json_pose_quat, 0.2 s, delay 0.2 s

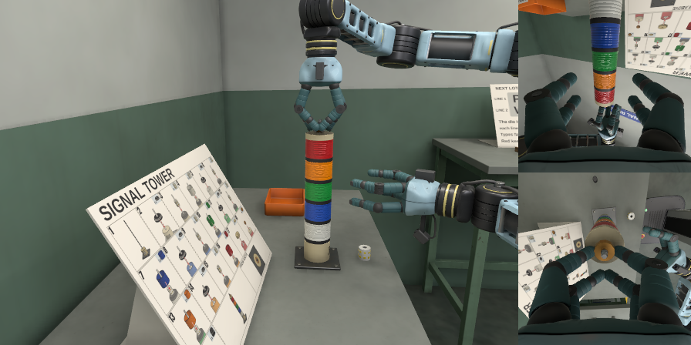R 526 -101 309, 0 0 -100, -100 7 0, 22, tips 18 -19 130, 19 19 130, -19 6 126, -19 -6 126. L 432 -70 190, 88 -48 0, 48 88 0, 74, tips 19 45 131, 19 -45 131, -19 -45 131, -19 45 131. Base. Camera 551 650 407, 13 -96 -25, -99 -13 -2
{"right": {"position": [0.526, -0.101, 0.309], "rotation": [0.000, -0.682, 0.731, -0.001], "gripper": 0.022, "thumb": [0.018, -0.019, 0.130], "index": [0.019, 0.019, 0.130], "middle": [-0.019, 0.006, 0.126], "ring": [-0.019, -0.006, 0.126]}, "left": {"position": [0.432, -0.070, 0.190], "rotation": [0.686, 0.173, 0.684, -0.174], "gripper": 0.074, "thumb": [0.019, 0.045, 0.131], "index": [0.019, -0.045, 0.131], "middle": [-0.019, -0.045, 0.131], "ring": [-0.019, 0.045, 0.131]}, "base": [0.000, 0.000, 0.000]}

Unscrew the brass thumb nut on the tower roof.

{"right": {"position": [0.511, -0.107, 0.310], "rotation": [0.001, -0.924, 0.382, 0.000], "gripper": 0.006, "thumb": [0.018, -0.007, 0.126], "index": [0.017, 0.000, 0.123], "middle": [-0.019, 0.000, 0.123], "ring": [-0.019, -0.001, 0.124]}}
